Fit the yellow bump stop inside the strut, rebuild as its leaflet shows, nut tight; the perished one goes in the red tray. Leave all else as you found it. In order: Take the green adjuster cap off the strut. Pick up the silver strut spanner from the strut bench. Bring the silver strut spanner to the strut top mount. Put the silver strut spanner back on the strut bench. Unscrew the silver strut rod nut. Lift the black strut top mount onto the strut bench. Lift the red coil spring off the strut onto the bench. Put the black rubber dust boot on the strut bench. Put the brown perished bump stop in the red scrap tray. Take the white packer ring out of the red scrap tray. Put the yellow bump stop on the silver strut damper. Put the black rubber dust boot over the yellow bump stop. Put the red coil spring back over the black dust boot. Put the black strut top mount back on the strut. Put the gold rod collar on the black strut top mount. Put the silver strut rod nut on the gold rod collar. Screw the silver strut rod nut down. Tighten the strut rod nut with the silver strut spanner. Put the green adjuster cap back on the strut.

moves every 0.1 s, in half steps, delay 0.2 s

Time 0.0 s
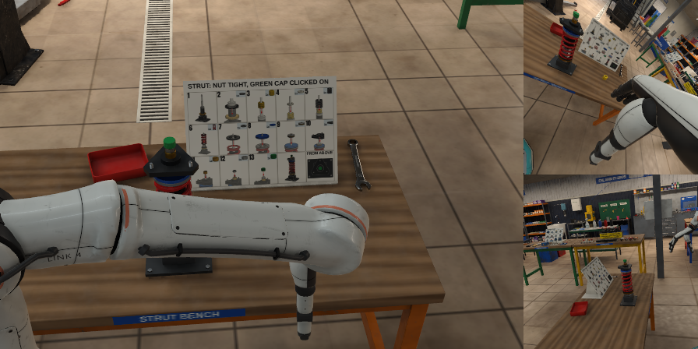C539 R519705431500600500515500599136t521485675i530648677m506649678r482650673l460647646e425614365

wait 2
Ri501500500m501500500r500485502l500497502
Ri503500500m502500500r501441491l502469509
Rm503500500r502416458l509424494
Ri503501500r503430424l511414454
Rr501468434l507445436
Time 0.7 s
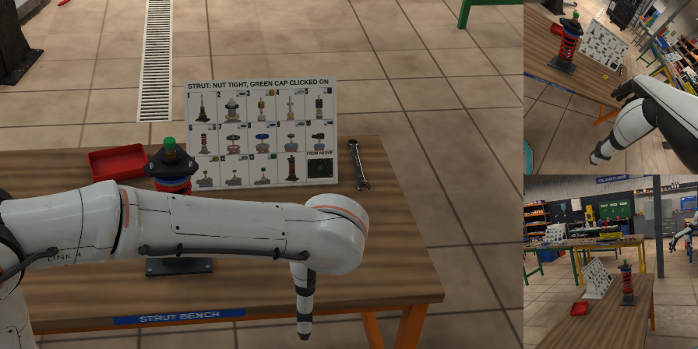C539 R519705431500600500515500599136t521485675i532648677m507649678r483608670l461626654e425614365

Rr501494466l501486451
Rr501500492l499502478
Rr501500497l500502493
Ri500501500l501500497 B504501500
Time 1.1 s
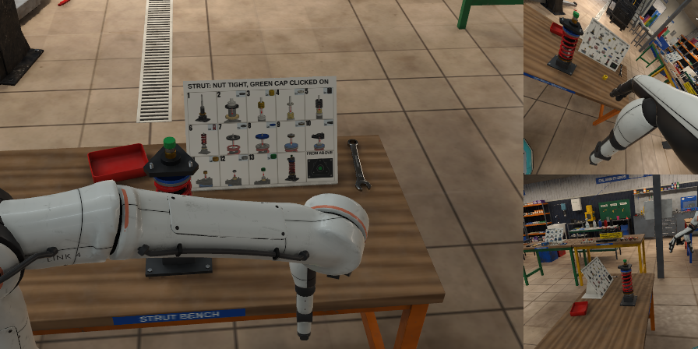C539 R519705431500600500515500599136t521484675i534648677m509649678r485557596l469555591e425614365

Rl501500498 B513505500
B526509500
R497500505 B538513500
B548516500
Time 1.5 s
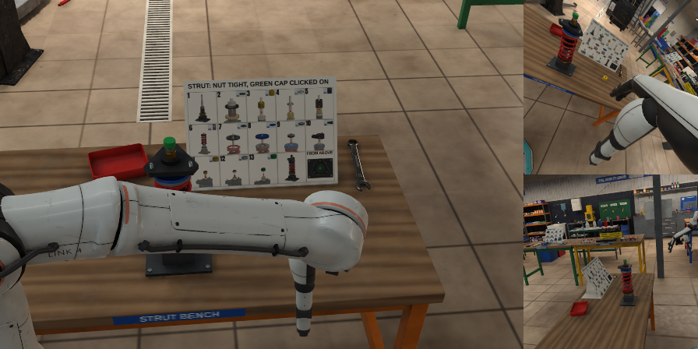C539 R519705434500600500515500599136t521484675i534649677m509649678r486557594l469555586e425614367

B554519500
B557520500
B556520500
B555519500
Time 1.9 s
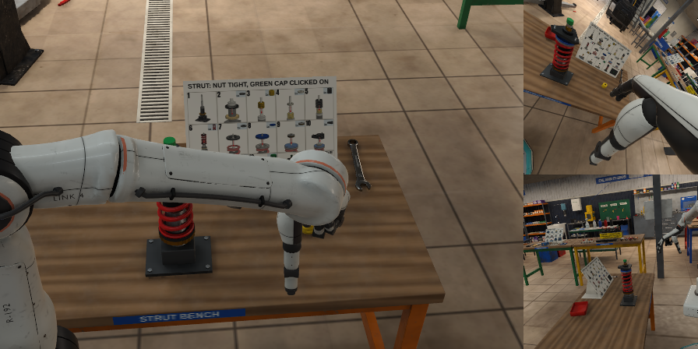C539 R514705457500600500515500599136t521484675i534649677m509649678r486557593l470555585e421614388

B547516500
B537512500
B526509500
B513505500
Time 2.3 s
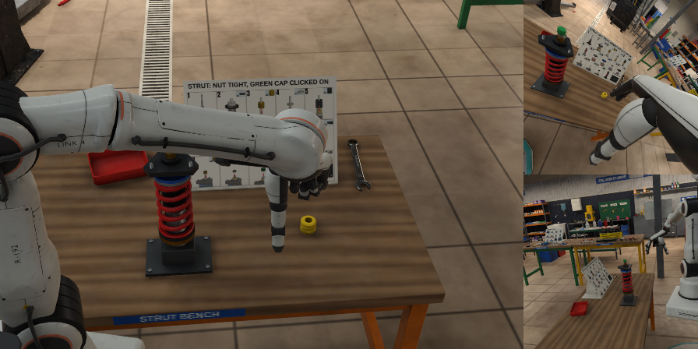C539 R510705478500600499515501599136t521484675i534649677m509649678r486557593l470555585e417614411

hold
hold
hold
hold
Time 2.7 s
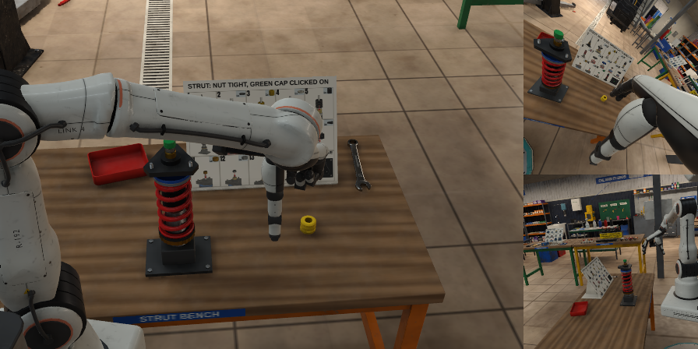C539 R509705485500600499515501599136t521484675i534649677m509649678r486557593l470555585e415614419

hold
hold
R486494509500494500500t500501500i500496501m500499500
R472490519500488500500t500506501i500490501m500493500
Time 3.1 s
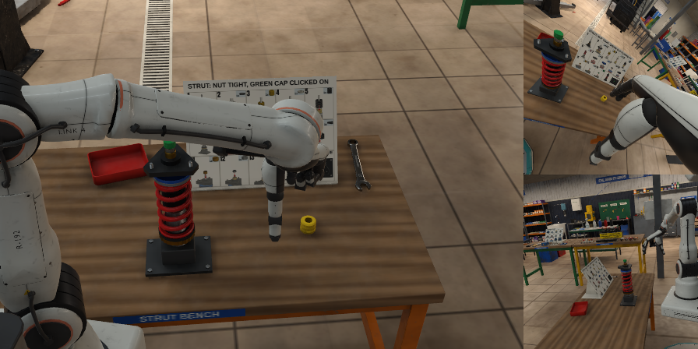C539 R509705485500600500515500599136t521484675i534649677m509649678r486557593l470555585e415614419

R454482533500480500500t500511501i500486501m500488500
R440478545500472502500t500515501i500488500m500488500
R430474553500468502500t500513500i500489500m500488500
R425472558502466502500t500512500i500489500m500488500
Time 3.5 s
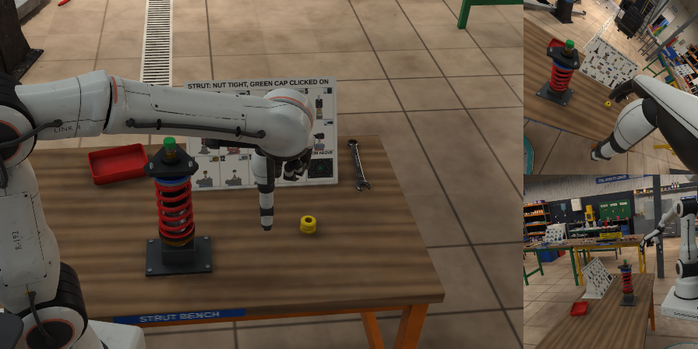C539 R502702490500600499504501600123t521493676i534636678m509640678r486557593l470555585e414614418

R424472560501466504500t500513500i500489500m500488500
R424474562501464504500t500514500i500489500m500488500
R426478560501466504500t500512500i500489500m500488500
R426478560501466504500t500510500i500488500m500488500
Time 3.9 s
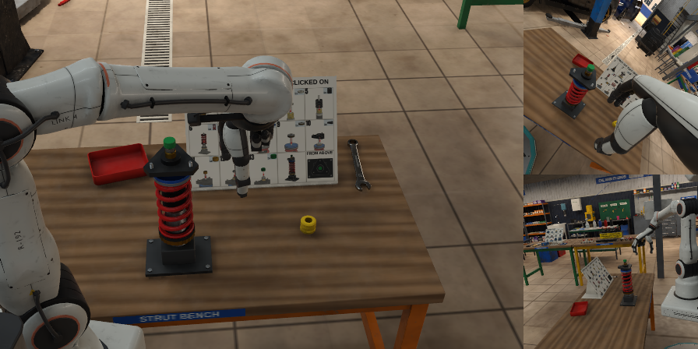C539 R486697503500600498478501598092t522510677i534622678m509625678r486557593l470555585e413614418

R424478560503466505500t500509500i500488500m500488500
R423476557503466505500t500509500i500488500m500488500
R421474557501464504500t500509500i500494500m500488500
R425476556501466504500t500509500i500494500m500495500
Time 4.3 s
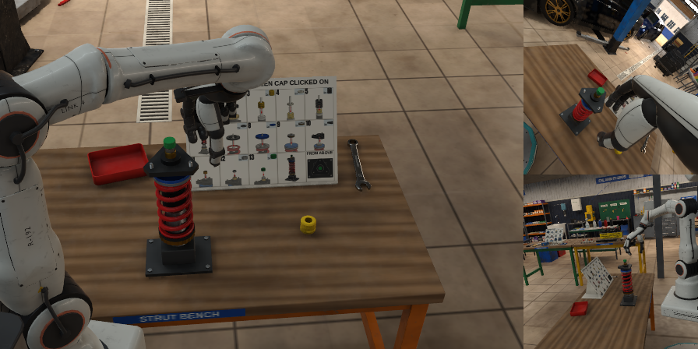C539 R469692516499600499454501589063t522523677i534607678m509609678r486557593l470555585e415614420

R432488553503468505500t500502500m500496500
R441502547503472505500t500503500
R461518531501482504500i500498499m500497499l501500499
R483528513t501511498i499495498m500494498r500501497l501501497
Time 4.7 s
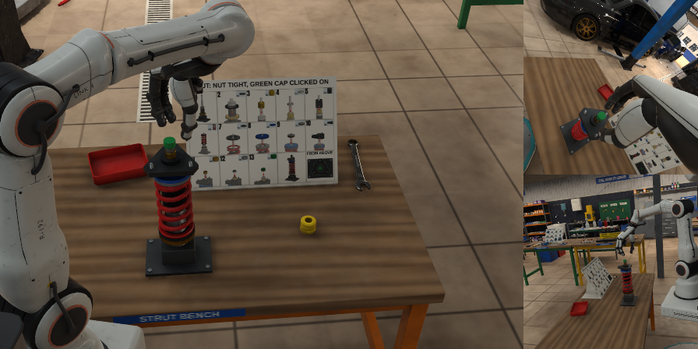C539 R456689526498600498435500576047t522532677i534600678m509601678r486557593l470555585e419615425

R498520502t500501500i499500500m500499500r500501500l500500499
R500508498i500502501m500502501r500500501l500500501
R500500498502500500500t499496501
hold
